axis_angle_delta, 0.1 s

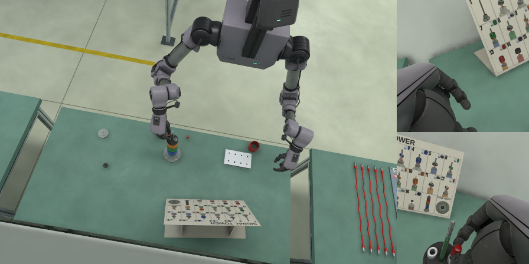R 457 -298 265, 0 33 -95, 99 -13 -4, 1, tips 15 34 125, 21 57 126, 5 43 68, -11 41 61, -27 39 55. L 469 278 160, -1 -30 -95, -99 -10 4, 14, tips 15 -26 125, 22 -67 126, 5 -43 74, -11 -40 66, -27 -37 59. Base. Camera 954 -193 1452, -42 3 -91, -15 98 10

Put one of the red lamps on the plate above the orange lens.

right position: 0.0 0.0 -0.2; gripper: 0.0; thumb: 0.1 0.5 -0.1; index: 0.0 -0.6 -0.2; middle: 0.0 0.0 0.0; ring: 0.0 0.0 0.0; little: 0.0 0.0 0.0
left position: 0.0 0.0 0.0; gripper: 1.4; thumb: 0.0 0.0 0.0; index: 0.0 0.0 0.0; middle: 0.0 0.0 0.0; ring: 0.0 0.0 0.0; little: 0.0 0.0 0.0
base: 0.0 0.0 0.0
